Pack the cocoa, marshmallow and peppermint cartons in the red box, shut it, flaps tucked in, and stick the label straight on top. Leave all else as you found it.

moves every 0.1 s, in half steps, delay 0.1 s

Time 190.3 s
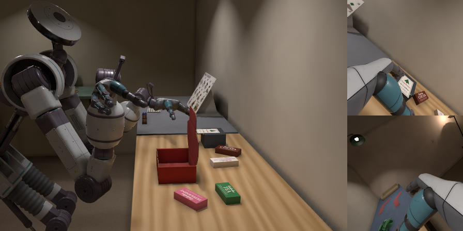C513 R466552503572535440440488421119t521487652i530630654m506630655e421649571 L513603677560543432427493432119t521513652i530370654m506370654e384658730

hold
R500494500e513494531 L500494500e498502478
R498480500e534474584 L500478500e498498443
R498464500500500498500e548448623 L500460500e496486419
R500448502e552426630 L500446500500500498500e498472413
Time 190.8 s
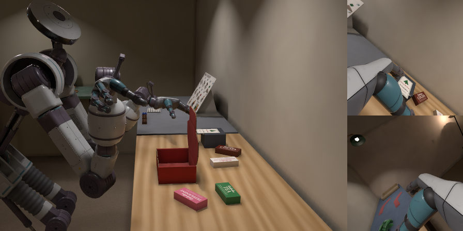C513 R466549502572535440440489421119t521487652i530630654m506630655e424647577 L513600677559542432427493432119t521513652i530370654m506370654e384658725

R500440502e551412620 L500438500e504464418
R498446500e535418594 L500444500e502460434
R498454500e520426578 L500452500e499458448
R500458500e511430569 L500458498e495458453
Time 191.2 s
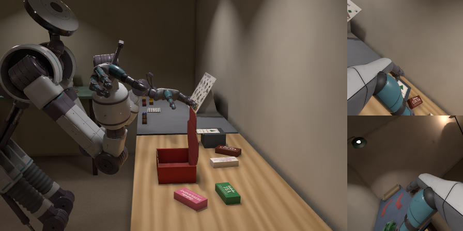C513 R466538503572535440440489421119t521486652i530630654m506630655e434631600 L513588678560542432427494432119t521513652i530370654m506370654e385652710

R502454500e513422574 L500456500e495456449
R502460500e508418579 L500462500e491454445
R502472500e496424584 L500474500e481456444
R502490502e493444574 L500496500500500502500e481472448
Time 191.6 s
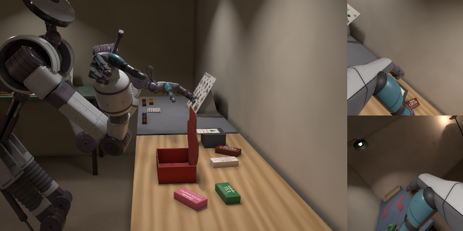C513 R466530502573534440440489421119t521486652i530630654m506630655e437615615 L513580678560542432427494432119t521513652i530370654m506370654e384643700

R502500502e495472546 Le489488465
R502506500500502502500e500494516
Re504498500
hold
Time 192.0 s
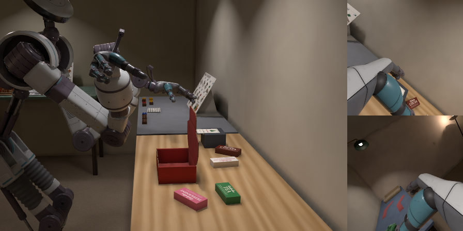C513 R466530503572535440440488421119t521486652i530630654m506630655e436608625 L513580678559542431427493432119t521513652i530370654m506370654e381640692

R498498500
L498498500 B500499500
B500494500
B500487500
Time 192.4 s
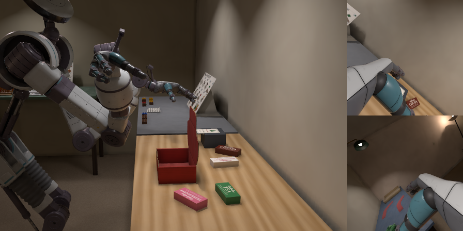C513 R466529503572535440439488421119t521486652i530630654m506630655e436608625 L513580677559542432427493432119t521513652i530370654m506370654e381640692

B499480500
B499474500
B499468500
B499465500
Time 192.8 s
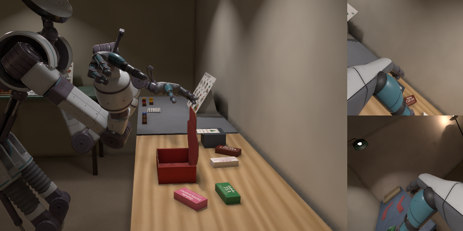C513 R467529494572535440439488421119t521486652i530630654m506630655e437608618 L514580669559542431427493432119t521513652i530370654m506370654e382640686

B499463500
B499463500
B499465501
B499468501
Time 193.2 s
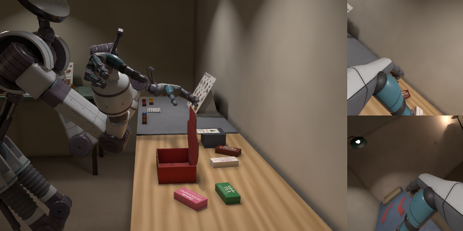C513 R468530479572535440439488421119t521486652i530630654m506630655e438608603 L515580654559542432427493432119t521513652i530370654m506370654e383640671

B499473500
B500478500
B500485500
B500492500
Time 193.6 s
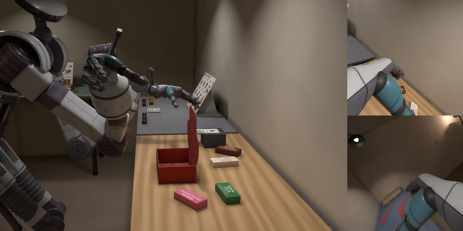C513 R469530469572535440440489421119t521486652i530630654m506630655e439608592 L516580644559542432427493432119t521514652i530370654m506370654e384640660

hold
hold
hold
hold
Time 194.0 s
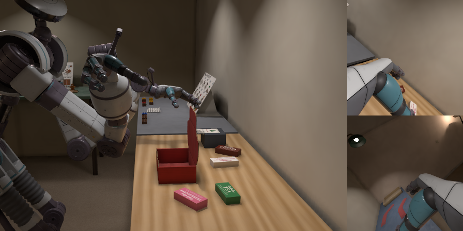C513 R469529468572535440440488421119t521486652i530630654m506630655e439608590 L516580643560542432427493432119t521513652i530370654m506370654e384640658

hold
hold
hold
hold
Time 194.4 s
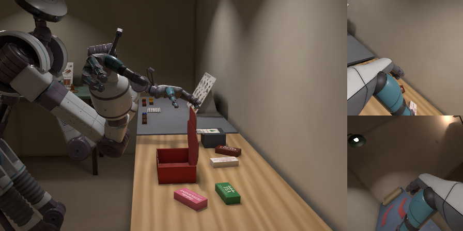C513 R470530468572535440440488421119t521486652i530630654m506630655e439608590 L516580643559542432427493432119t521513652i530370654m506370654e384640658

Li500499500
Lt500506498i500493497m500496498
Lt498515493i500482490m500488493
Lt503526484i500475483m500477485
Lt505526481i500475481m500476482
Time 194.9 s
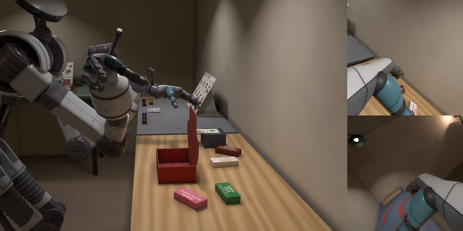C513 R470530468572535440440488421119t521486652i530630654m506630655e439608590 L516580643559542432427493432119t521519650i530367652m506366652e384640658

Lt502516486i500484485m500485487
Lt500508492i500492491m500492491
Lt496502496i500497495m500495495
hold
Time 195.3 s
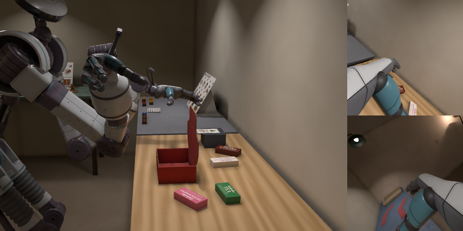C513 R470529468572535440440488421119t521486652i530630654m506630655e439608590 L516580643559542432427493432119t524544632i530341633m506344635e384640658

Ri500501500 Li500499498
Rt500494498i500507497m500503498
Rt498484492i500516491m500513492
Rt499476486i500524484m500517488
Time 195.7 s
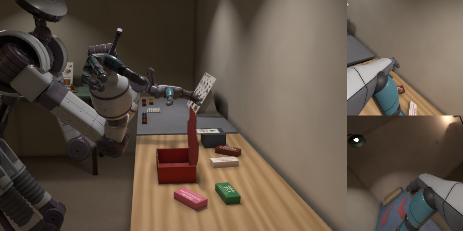C513 R470529468572535440440488421119t521486652i530630654m506630654e439608590 L516580643559542432427493432119t521544630i530341630m506340632e384640658

Rt501475481i500520483m500525481
Rt504484485i500515486m500516486
Rt502491491i500510490m500511490
Rt499497496m500506495
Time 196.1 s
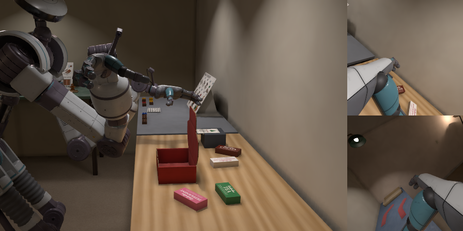C513 R470529468572535440440488421119t521461637i530652638m506652639e439608590 L516580643559542432427493432119t521544630i530340630m506340632e384640658

Rm500504497
R504500498500498502500t499503502i500496504m500498503e497506490 L502502500502502500500t501497502i500502503m500503503e503500512
R520502498498492504500t500507505i500492507m500493507e490524463 L510506499508506501500t501494505i500506506m500506506e509498553
R539506496495484510500t500509509i500489510m500489510e481542428 L518510500516510502500t500491509i500509509m500509509e519492594
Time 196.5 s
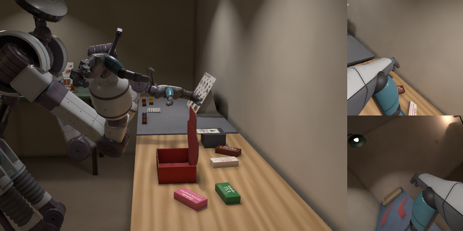C513 R470529468572535440440488421119t521456631i530659631m506660632e439608589 L516580643559543432427493432119t521544630i530341631m506340632e384640658

R559510494493474513500t500511510i500489510m500489510e470556393 L530516499524516502500t500489510i500511510m500511510e530482622
R569510491492468517500t500511509i500489509m500488509e465558366 L537518496528520501500t500488509i500511509m500511509e539470632
R573512489492464517500t500510506i500488508m500489508e456552351 L538522498532522501500t500490507i500512509m500512509e544460627
R571514493490464519500t500507504i500494504m500494504e451544346 L536522500532522503500i500506504m500506504e542460601
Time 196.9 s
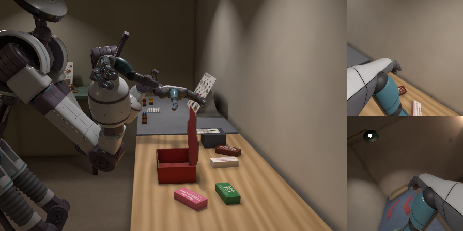C513 R480531467577539449453480414119t521468641i530646643m506647644e434618571 L521583642552553433420502440119t521532641i530352642m506352643e390636680

R567514497488464519500t500504502i500495503m500495503e443534346 L536522500532522503500t500496502i500506504m500506504e543460573
R564514500488464519500t500503502e439524345 L537522496532524503500t500498501i500504503
R562514504488464519500t500503502m500498501e447512368 L539522496532524501500t500498501i500503502m500503502
R560516508488464521500t500500499i500496502m500498501e463502406 L538522498532522501500i500504501m500503501
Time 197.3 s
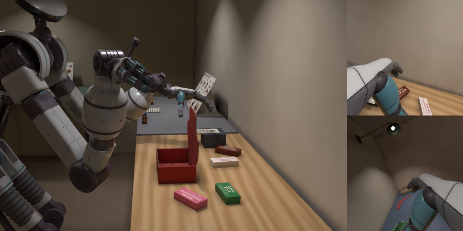C513 R493534467581545462474470408119t521475646i530639648m506639649e424625541 L527588642543567439413511452119t521525646i530360647m506359649e399628696

R555514513486464521500t500494496i500501500m500501500e476496435 L536526498532522503500t500505496i500501500m500501500
R553510513486464519500t500499499i500501500m500501500e481492444 L534524497532522503500t500501500
R549512513484466519500t500504502i500499500m500499500e481492444 L534526497532522503500t500497501m500501500
R545514510484466519500t500514505i500493502m500496501 L537522496532522501500t500486505i500506502m500504501
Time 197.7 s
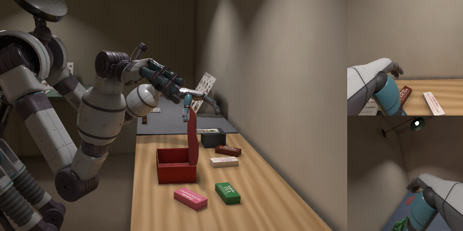C513 R506538470580555478504458409119t521473644i530638649m506638650e418625525 L535594642531582451406519472119t521526645i530363649m506362650e407620704

R541516512484466519500t500519506i500488504m500493502 L537524494532522501500t500479506i500512504m500507502
R539516512484466517500t500498500i500503499m500501500 L537522496532522501500t500501500i500499500m500498500
R537518514482468516500t500493498 L537524496532522503500t500508498i500494498
R533520515480468516500 L537524496532522503500
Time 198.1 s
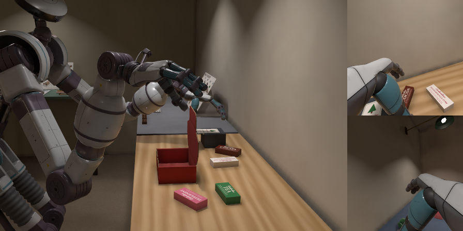C513 R514541472576564489530451418119t521489650i530629652m506634651e414623514 L542600641524591467403522492119t521510651i530370652m506367651e416612708

R533522515480468516500 L535524493532522503500i500497499
R531524513482466516500 L535524493532522501500
R529522513482466516500 L535522493532522501500
R525522514480468516500 L535524495532522501500
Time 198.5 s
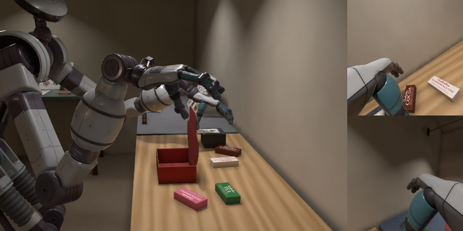C513 R520545475570571494549446432119t521479647i530638649m506638650e410620504 L548604641518597483402520509119t521522647i530362649m506362650e424603708

R523522516481468514500 L535526493532522501500
R523522516481466514500 L535526493532520503500
R519522516481466512500 L537526492530520503500
R515524514481466512500 L537524492530522501500
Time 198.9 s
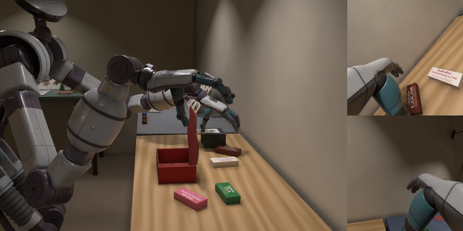C513 R525551479561579499570445456119t521479647i530638649m506638650e405615493 L556611641515599505406513530119t521522647i530362649m506362650e432596706

R513526515483466512500 L535526491530522501500
R513524515481466512500 L531522493530520501500
R510526517481466510500 L525518494524516500500
R508528517481464510500 L516516498516510502500
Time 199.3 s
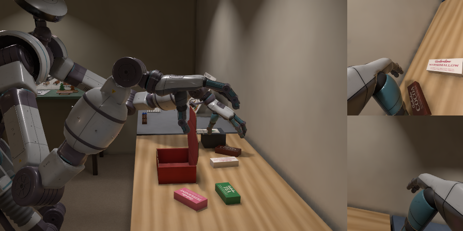C513 R528556482554584500583447481119t521479647i530638649m506638650e402610484 L563615640516596523411504546119t521522647i530362649m506362650e439589701

R508526519483464508500
R508522521483464508500 L502502500502502500500
R506524521483464508500
R506524521481464508500
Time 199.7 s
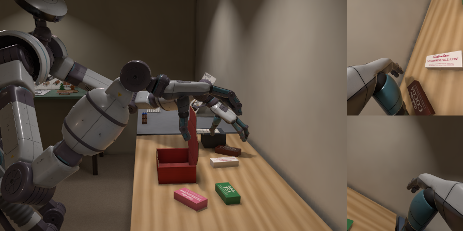C513 R529562486548588501588452508119t521479647i530638649m506638650e399605477 L565617640516594530413499550119t521522647i530362649m506362650e441587699

R506526523483464506500
R504524522483464506500
R502526522483464506500
R502524522483464504500e509480487
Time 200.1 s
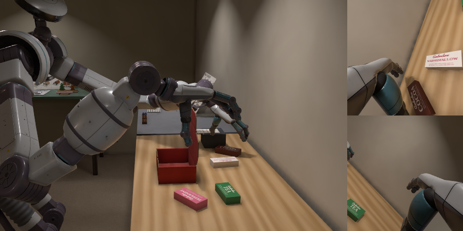C513 R530567490543590500585460535119t521479647i530638649m506638650e398599471 L566617640517594530414499550119t521522647i530362649m506362650e441587699

R502526524483462504500e513484493
R502522522485468505500
R501512512492480503500
hold
